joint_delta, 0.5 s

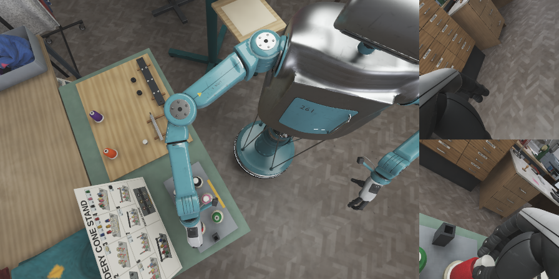R joints 87 43 -104 69 84 -33 12, 629 -292 104, 0 0 -100, 95 32 0, 14, tips 15 31 124, 22 57 125, 4 62 125. L joints -32 52 -8 128 7 -48 48, 294 325 -14, 0 0 -100, -100 0 0, 96, tips 15 12 123, 21 -106 124, 4 -106 125. Torso joints 358. Base. Camera 510 -258 928, -29 -11 -95, -28 96 -3

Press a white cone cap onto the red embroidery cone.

R487495503488500508493487t502519493i499490497m500491497 L504500498500501497499500 B500500500
